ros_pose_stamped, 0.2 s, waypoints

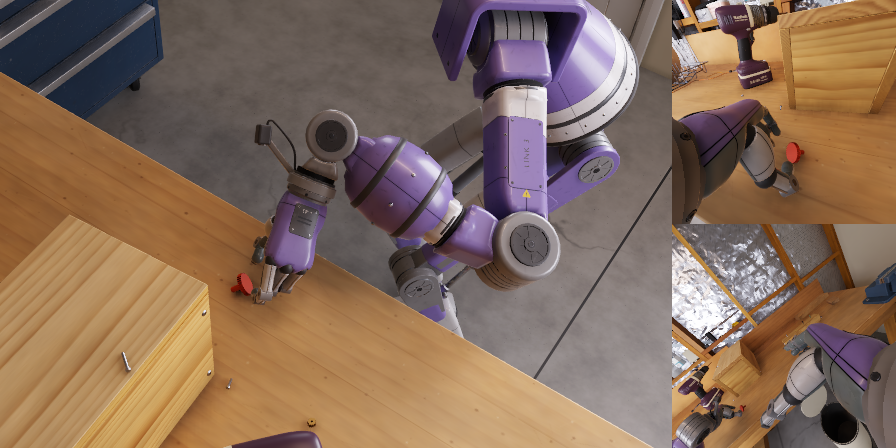R 456 -38 1165, -3 93 -37, 100 4 1, 96, tips 15 -12 123, 21 106 124, 4 106 125, -13 107 122. L 470 430 925, 44 -1 -90, -16 -98 -7, 29, tips 16 -16 107, 16 -78 107, 6 -43 74, -10 -40 66. Camera 565 1221 1988, -16 -63 -76, -98 18 5
right_pose: {position: {x: 0.4555, y: -0.0383, z: 1.1649}, orientation: {x: -0.571, y: -0.597, z: -0.395, w: 0.402}}
right_gripper: {position: 0.0960}
right_thumb: {thumb_x: 0.0149, thumb_y: -0.0120, thumb_z: 0.1231}
right_index: {index_x: 0.0211, index_y: 0.1056, index_z: 0.1242}
right_middle: {middle_x: 0.0039, middle_y: 0.1063, middle_z: 0.1253}
right_ring: {ring_x: -0.0126, ring_y: 0.1067, ring_z: 0.1216}
left_pose: {position: {x: 0.4704, y: 0.4303, z: 0.9253}, orientation: {x: -0.970, y: 0.086, z: -0.225, w: 0.016}}
left_gripper: {position: 0.0293}
left_thumb: {thumb_x: 0.0163, thumb_y: -0.0162, thumb_z: 0.1068}
left_index: {index_x: 0.0160, index_y: -0.0775, index_z: 0.1075}
left_middle: {middle_x: 0.0061, middle_y: -0.0434, middle_z: 0.0740}
left_ring: {ring_x: -0.0098, ring_y: -0.0403, ring_z: 0.0660}

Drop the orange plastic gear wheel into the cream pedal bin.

left_pose: {position: {x: 0.4811, y: 0.4275, z: 0.9113}, orientation: {x: -0.969, y: 0.061, z: -0.237, w: 0.035}}
left_gripper: {position: 0.0296}
left_thumb: {thumb_x: 0.0158, thumb_y: -0.0157, thumb_z: 0.1067}
left_index: {index_x: 0.0159, index_y: -0.0774, index_z: 0.1071}
left_middle: {middle_x: 0.0060, middle_y: -0.0440, middle_z: 0.0744}
left_ring: {ring_x: -0.0099, ring_y: -0.0406, ring_z: 0.0660}
